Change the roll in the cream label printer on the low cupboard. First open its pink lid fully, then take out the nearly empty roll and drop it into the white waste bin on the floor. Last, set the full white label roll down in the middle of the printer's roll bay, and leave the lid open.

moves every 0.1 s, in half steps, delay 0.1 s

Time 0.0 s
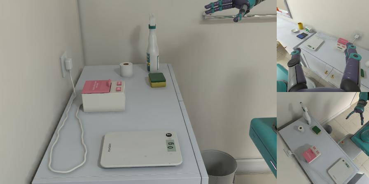C524 R566545506417529452447488584106t500437622i510562623m490562623e620515468

hold
Rt500497499i500503499m500503499
Rt500489494i500512494m500512494
Rt500479486i500522486m500522486
Rt500475480i500526480m500526480
Rt500479482i500521482m500521482
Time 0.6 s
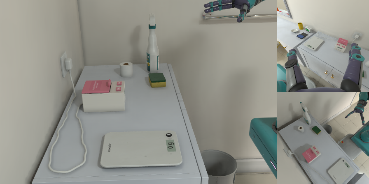C524 R566545506417529452447488584106t500423615i510576616m490576616e620515468

Ri500513488m500513488
hold
hold
R496502500i500500499m500500499
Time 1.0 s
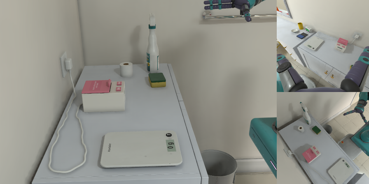C524 R566545506417529452447488584106t500407600i510592602m490592602e620515468

R473512505502504495500t500509508i500489509m500489509
R446524508502508490500t500512511i500487510m500487510
R422534511504514487500i500487509m500487509
R410540513505516484500i500488509m500488509
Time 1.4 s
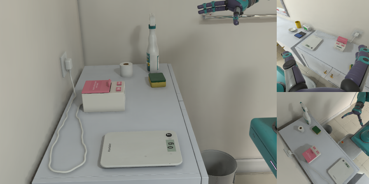C524 R559549507417534455449489585106t500419612i510582611m490582611e619515469

R402542515504518482500i500489508m500489508
R400544516504518482500t500502501i500494504m500494504
R400544516504520482500t500506504i500496502m500496502
R402542515504520482500i500498501m500498501
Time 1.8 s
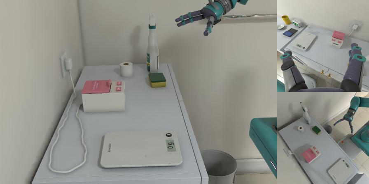C524 R539558510418545465458492590106t500420612i510571619m490571619e616516472

R399542514505518484500t500506505
R399544514505518484500t500505503
R401546513507518483500t500503501
R401546513507518483500t500504502
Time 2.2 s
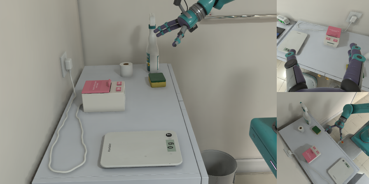C524 R518567513421556476468495594106t500427617i510570619m490570619e607518478

R403550512505518484500
R404556511505518484500
R410562508505518484500
R413568506505518484500
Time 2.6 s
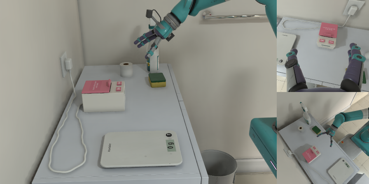C524 R499578516427567487478495597106t500430618i510569619m490569619e593524484

R421570505503516485500
R429570503504514487500
R445562502505512488500
R459550499505510493500
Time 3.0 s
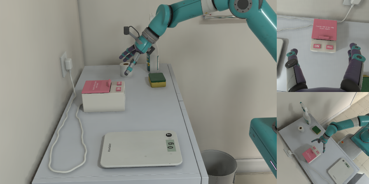C524 R484592517434575496487494599106t500430618i510569619m490569619e578534487

R477530498503506496500
hold
hold
hold
R482520500
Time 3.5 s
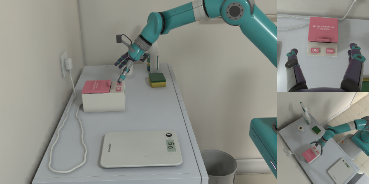C524 R480597517436577499490493599106t500430618i510569619m490569619e573539487

R466538500
R459546499
R463540499
R470534498
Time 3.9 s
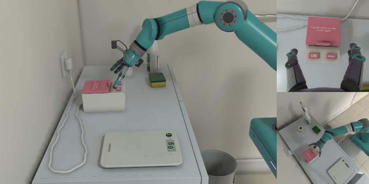C524 R474603516436577499490493599106t500430618i510569619m490569619e568544489

R475528499
R487516500
hold
hold
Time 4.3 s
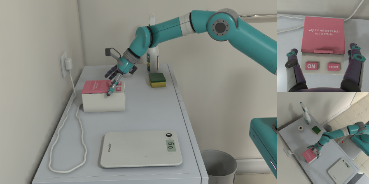C524 R469609516436577499490493599106t500430618i510569619m490569619e563551489

hold
Rt500503502i500495503m500495503
Rt500511504i500488504m500488504
Rt500509503i500496501m500496501
Rt500502501i500498501m500498501
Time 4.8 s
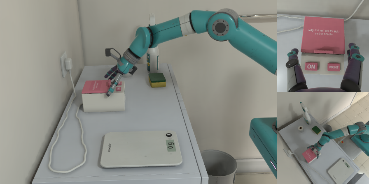C524 R469609516436577499490493599106t500433620i510566621m490566621e564550489

Rt500504502i500496502m500496502
Rt500504503i500494503m500494503
Rt500506503m500493503
Rt500507502i500494501m500492502
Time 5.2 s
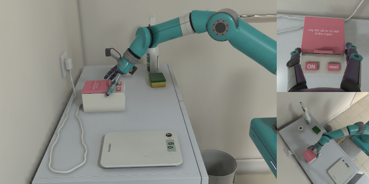C524 R469609516436577499490493599106t500439623i510560624m490562623e564550489

Rt500507502
hold
Ri500499500
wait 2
R504500498
R508500498
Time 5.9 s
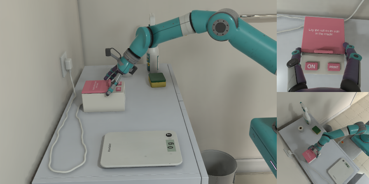C524 R469609516436577499490493599104t500440623i510555624m490561623e564550489

R513500495
R518500495
R518500495
R518500495
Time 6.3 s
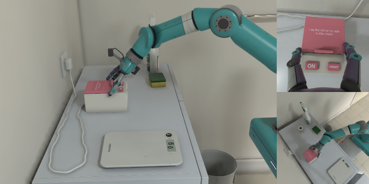C524 R472609515436576499490493599104t500440623i510555624m490561623e565548489

R515500494
R513500495
R507494496498500501500t500505502m500491503
R502486499500500504500
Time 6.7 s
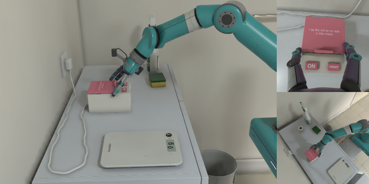C524 R475609514435576499491493599104t500440623i510555624m490562623e567544488

R498476501499500507500
R496468500500500509500
R491458500500500513500
R486454498501500515500
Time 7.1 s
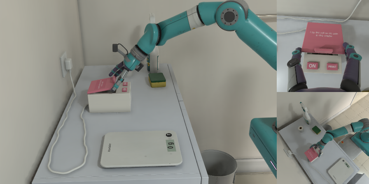C524 R474604514432573499491493599104t500439623i510555624m490561623e569542488

R478450500499500516500
R470450499500500518500
R462454500500500518500
R454458499499500521500t500505501i500498500
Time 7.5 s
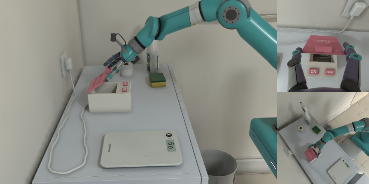C524 R469593514423564499492492599104t500440623i510555624m490561623e570541487

R450468499499500521500t500505501m500495501
R447476498499500521500t500503500
R447482498500500518500t500497498i500504499m500504498
R466490500499500512500t500495498
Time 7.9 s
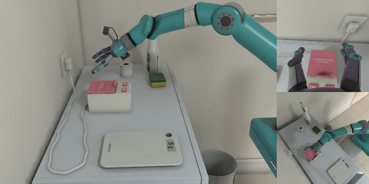C524 R459587514415553499493491599093t500446625i510553625m490553625e566546487

R487496500t500496498
Ri500502499
hold
Rt500499500i500502500m500502500
R518508500500500496500t500490497i500510497m500510497
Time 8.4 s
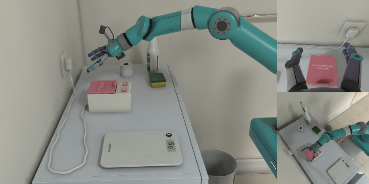C524 R456586514414551498493491599101t500442623i510557623m490557623e564549488

R544520502499502489500t500489497i500511497m500511497
R569532503500504482500m500508497
R585542503500504478500
R589548503499504476500t500499499i500501499
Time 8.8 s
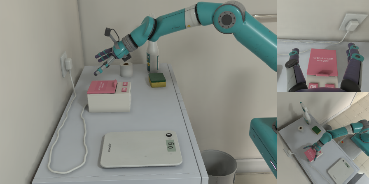C524 R463590514417556499494492600106t500432620i510567621m490567621e568543487

R585552503499504476500
R555556501499502480500
R516558501498500488500
R488552502499500494500
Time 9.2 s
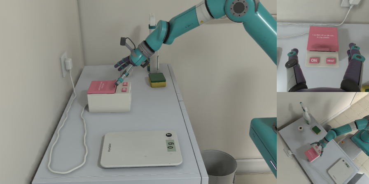C524 R479600515426567501496493600106t500431619i510568620m490568620e575536486

R478538500
R484520499
R493508499
hold
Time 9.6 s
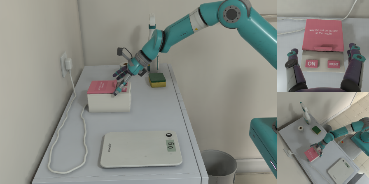C524 R476608515428569501495494600106t500431619i510568620m490568620e570541488

hold
R498500501t500507503i500495503m500496503
Ri500489503m500489503
R498500501
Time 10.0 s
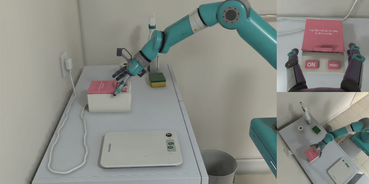C524 R476609515428569501495494600106t500434620i510566621m490567621e570541488

Rt500502501i500497501m500496501
Ri500498501m500500501
Rt500497499i500498501m500497501
Rt500504502i500493502m500492502
Rt500506503i500490501m500489502
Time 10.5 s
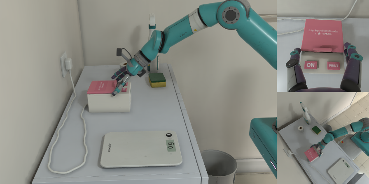C524 R476608515428569501495494600106t500436621i510558624m490560623e570541488

Ri500492501
hold
Rt500506502i500498500m500491501
hold
Ri500499500
hold
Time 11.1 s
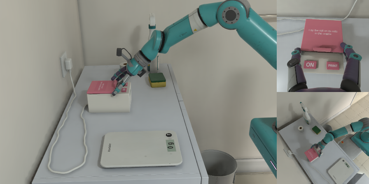C524 R476609515428569500495494600101t500437622i510549625m490558622e570542488

R500496500
R500492500
R500488500501500502500
R498484501502500504500
R497480499500500504500
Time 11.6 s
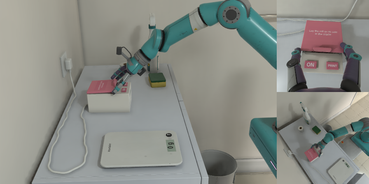C524 R476607515427569500495494600101t500437622i510549625m490558622e570541488

R497478499500502504500
R496480500502502504500
R496482500502500504500m500490502
hold
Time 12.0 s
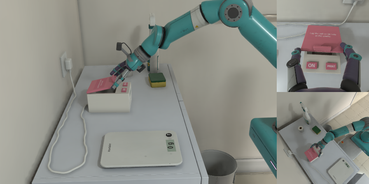C524 R475603515426567501496494600101t500437622i510549625m490558622e571540487

R500496500501500502500
hold
hold
R498496501t500507503i500498500m500489503
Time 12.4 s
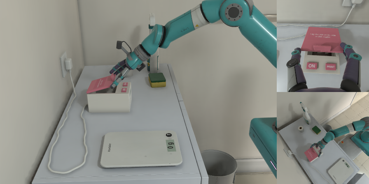C524 R475602515425566501496494600101t500437622i510549625m490557622e572539487

R496490500501500502500t500509503i500496500m500487503
R493482499500500504500t500510503
R488476499501500506500t500511503i500496500m500486502
R482472500502500508500t500511503i500497500m500485502
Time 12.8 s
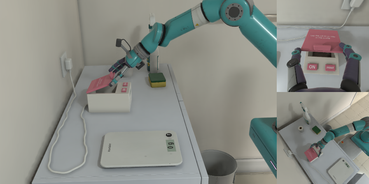C524 R474599515424564501496494600099t500438623i510545625m490557623e572539487

R479468502502500508500m500484502
R474468502501500511500
R469468500501500511500
R464470500501500511500
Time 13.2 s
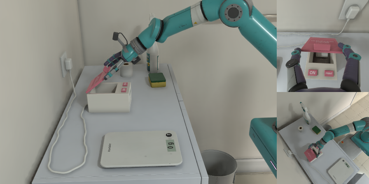C524 R469593515420560501496493600098t500437622i510543625m490557622e571540487

R462472500501500511500t500510503i500501500m500486503
R458476501502500512500t500509503
R452480502502500512500t500508503i500502500m500486503
R449486502502500512500m500486503
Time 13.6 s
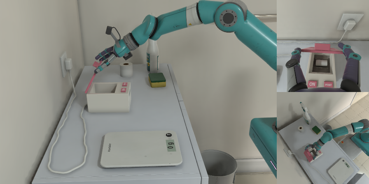C524 R461587515415553501497493600099t500438622i510544625m490557622e568543487

R447492502502500512500i500501500
R449498502502502512500t500511504i500499500m500485503
R452504502504502512500t500512504i500498500
R458508501503500510500
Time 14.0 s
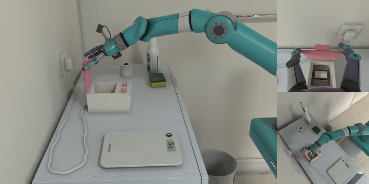C524 R451585516411547501498493600100t500437622i510544625m490557623e562552488

R463510503502500508500m500484503
R471510501501500506500
R479508502503500505500
R488506502
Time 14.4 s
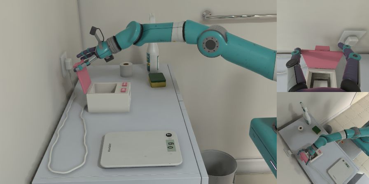C524 R444586516409542501497492600099t500437622i510543625m490557622e557563490

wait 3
Rt500505502m500492502
Rt500501500m500500501
Rt500498500i500502500m500502500
Rt500497499i500503500m500503500
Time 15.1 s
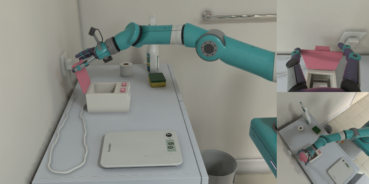C524 R444586516409541501498492600100t500436622i510543625m490558622e556566490

R498502501500500500500t500497498i500505500m500503500
Rt500493496i500514500m500507498
Rt500492495i500520497m500507498
Rt500496498i500518496
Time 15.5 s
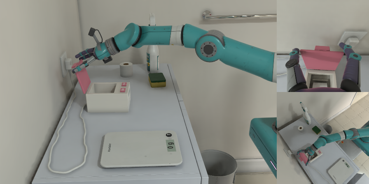C524 R443587516409541501498491600106t500432620i510549625m490563622e555567490

Rt500502501
hold
Ri500503499
hold
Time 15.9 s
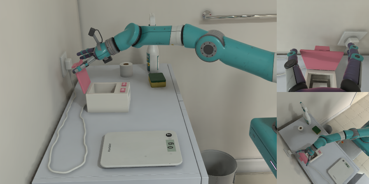C524 R443587516409541501498491600106t500430619i510566621m490568620e555567490

hold
hold
R515494499
R543484500501502497500
R566480502501508488500
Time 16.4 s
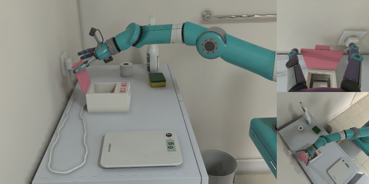C524 R445586516409541501498491600106t500431619i510568621m490568620e556564490

R574492504502512477500
R565506505504514469500
R556514505504516464500
R548518507504518464500
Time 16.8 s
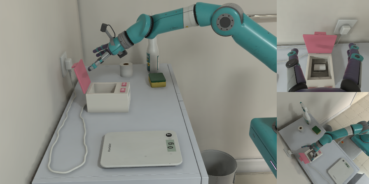C524 R459585517417555509504489599106t500431619i510568621m490568620e565546486

R546518510506518463500
R545518508506518463500
R547518507506518463500
R545518508505518466500
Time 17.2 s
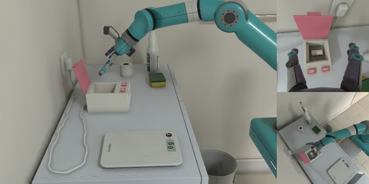C524 R469589518434573520513484598106t500431619i510568621m490568620e567542483

R543518509505518466500
R538516508505516470500
R530512507505514475500
R521508505502510483500
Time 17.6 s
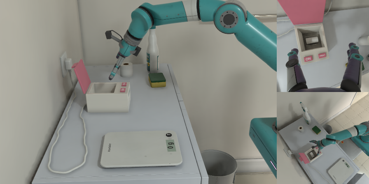C524 R478593520454584529519478596106t500431619i510568621m490568620e566543482

hold
R503502501
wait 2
Rt500506503i500497501m500497502
Rt500530511i500488505m500483507
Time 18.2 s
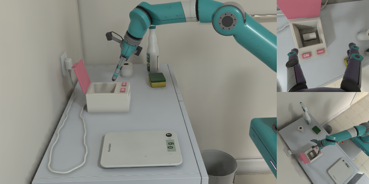C524 R480594520459586530521476595106t500431619i510568621m490568620e565544482

Rt500559510i500463511m500465511
Rt500580497i500452510m500448509
Rt500576482i500454505
Rt500550481i500471501m500473501
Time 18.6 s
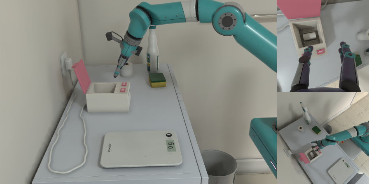C524 R480594520459586531521476595046t500481631i510542630m490540630e565544482

hold
hold
Rt500510493
Rt500487506
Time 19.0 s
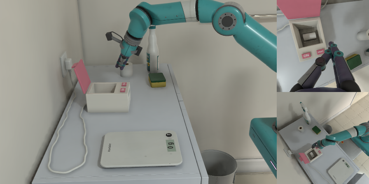C524 R480594520459586531521476595000t500520619i510521632m490521632e565544482

Rt500491503
Rt500490503
Rt500488503
Rt500486503
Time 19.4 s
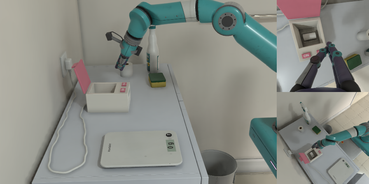C524 R480594520459586531521476595000t500511623i510515632m490516632e565544482

Rt500485503
Rt500485502
Rt500484501
Rt500484501
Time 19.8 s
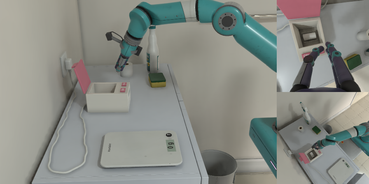C524 R480594520459586531521476595006t500494626i510513632m490514632e565544482

Rt500482500
Rt500479499
Rt500477498
Rt500477497
